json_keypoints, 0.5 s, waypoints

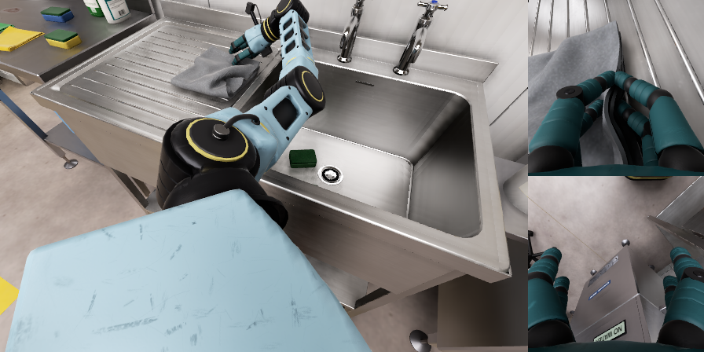R 418 -242 1033, 0 0 -100, 0 100 0, 112, tips 19 -66 131, 19 66 131, -19 66 131, -19 -66 131. L 255 812 926, -58 53 -62, 79 55 -26, 0, tips 18 4 132, 19 -6 133, -19 -19 132, -19 5 132. Camera 78 70 1302, 20 56 -80, 94 -34 0
{"right": {"points": [418.0, -242.3, 1153.2, 417.7, -308.2, 1033.3, 417.7, -176.5, 1033.2], "thumb": [18.6, -65.9, 131.1], "index": [18.6, 65.8, 131.2], "middle": [-18.6, 65.8, 131.2], "ring": [-18.6, -65.8, 131.2]}, "left": {"points": [324.3, 748.7, 1001.0, 263.2, 817.6, 923.4, 247.4, 806.5, 928.6], "thumb": [18.4, 4.1, 132.1], "index": [18.6, -6.2, 133.3], "middle": [-18.6, -18.6, 131.7], "ring": [-18.6, 4.5, 131.7]}}

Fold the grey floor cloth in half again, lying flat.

{"right": {"points": [418.3, -241.6, 1153.2, 418.1, -307.5, 1033.3, 418.1, -175.8, 1033.2], "thumb": [18.6, -65.8, 131.2], "index": [18.6, 65.7, 131.2], "middle": [-18.6, 65.7, 131.2], "ring": [-18.6, -65.7, 131.2]}, "left": {"points": [320.5, 748.6, 1028.6, 259.7, 817.6, 950.9, 243.4, 806.3, 956.2], "thumb": [18.4, -12.3, 123.3], "index": [18.6, 19.4, 118.4], "middle": [-18.6, 4.8, 121.9], "ring": [-18.6, -16.4, 119.1]}}
